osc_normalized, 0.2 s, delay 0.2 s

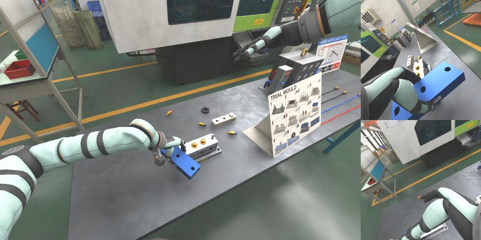R 507 -101 478, -18 86 -48, 92 -3 -40, 81, tips 13 -10 103, 18 89 104, 3 89 105. L 420 58 135, -10 -14 -98, -79 62 0, 49, tips 12 -11 105, 17 -73 107, 4 -73 106. Base. Camera 126 9 611, 72 8 -69, 10 -99 -1

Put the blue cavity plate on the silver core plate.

[0.001, -0.002, 0.000, 0.000, 0.000, 0.000, -1.00, 0.000, 0.000, 0.000, 0.000, 0.000, 0.000, 0.000, 0.000, 0.000, 0.116, -0.090, 0.057, -0.002, 0.000, 0.376, 0.14, 0.000, 0.000, 0.000, 0.000, 0.000, 0.000, 0.000, 0.000, 0.000, 0.000, 0.000, 0.000]
